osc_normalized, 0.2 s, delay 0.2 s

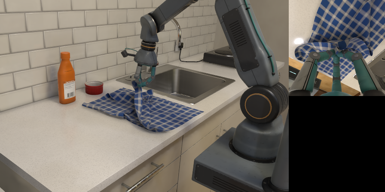R 555 -6 1032, 10 7 -99, 10 -99 -6, 0, tips 0 -10 145, 5 5 144, -5 2 142. Camera -139 882 1412, 56 -74 -36, -78 -62 5

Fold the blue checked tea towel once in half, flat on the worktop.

[-0.088, -0.097, 0.034, 0.119, -0.120, 0.143, 1.00, 0.000, 0.000, 0.000, 0.000, 0.000, 0.000, 0.000, 0.000, 0.000]
